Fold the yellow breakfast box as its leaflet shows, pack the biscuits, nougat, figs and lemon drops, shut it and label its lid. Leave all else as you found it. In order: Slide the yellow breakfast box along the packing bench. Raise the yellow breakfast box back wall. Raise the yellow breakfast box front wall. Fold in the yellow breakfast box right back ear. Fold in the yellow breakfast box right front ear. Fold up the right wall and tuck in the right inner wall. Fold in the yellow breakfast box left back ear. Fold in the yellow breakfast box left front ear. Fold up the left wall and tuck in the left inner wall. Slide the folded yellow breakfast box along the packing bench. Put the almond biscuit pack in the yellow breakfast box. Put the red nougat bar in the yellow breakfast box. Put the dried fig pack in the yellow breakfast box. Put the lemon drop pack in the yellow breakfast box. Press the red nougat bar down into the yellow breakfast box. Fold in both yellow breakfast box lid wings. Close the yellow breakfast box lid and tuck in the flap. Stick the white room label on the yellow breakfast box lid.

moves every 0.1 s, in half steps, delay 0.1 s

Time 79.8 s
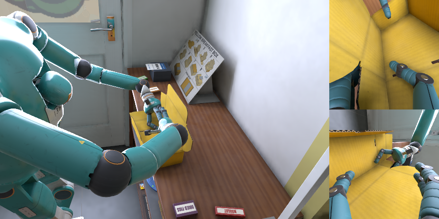C537 R511661436482557580480418553124t500429645i512571647m488570647e482600331 L514683463546541421419555482030t500519642i512470647m488474646e415642510

R500554500
R500540500
R502532500e498512510
R500524500t500497500e499506506
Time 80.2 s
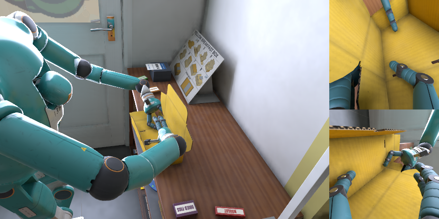C537 R511671436481557580480418553121t500433646i512571647m488570647e480609335 L514683463546541421419555482030t500519642i512470647m488474646e415642510

R499520504500500500500t500493499
Rt500490498
Rt500487497
Rt500485496 L497520503501500502500
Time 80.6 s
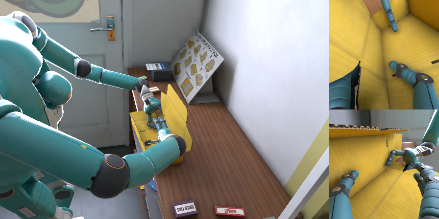C537 R511672435482558579480419555116t500437648i512571647m488570647e481608335 L514683463546541421419555482029t500519642i512470647m488474646e415642510

Rt500484495 L502504509495500519500t500512503i500503499m500499500
Rt500483494 L501486521489500534500t500514503i500499499m500495500
Rt500481493 L488468547492500525500t500514503i500497500m500493501
Rt500480493 L477458568i500495500
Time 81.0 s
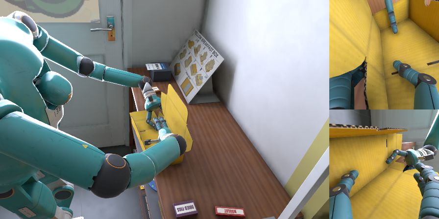C537 R511671436481558579480419555117t500436648i512571647m488570647e481607335 L514681466539544419411540479041t500529645i512471646m488472646e418639511

Rt500479492 L469460573i500497500m500496500e467476551
Rt500479492 L471462565t500501500
Rt500479491 L484478541
Rt500479491
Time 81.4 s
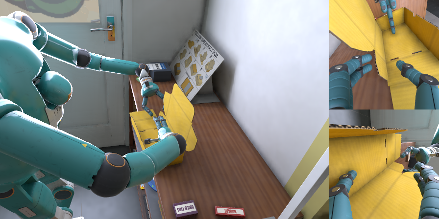C537 R511671436481558579480419555121t500433647i512571647m488570647e481607335 L507672481539544419411539479050t500534646i512467647m488467646e412634522

Rt500479490
Rt500478490
hold
Rt500477490 L502502500
L481494510515514489500t500509500i500492500m500492500
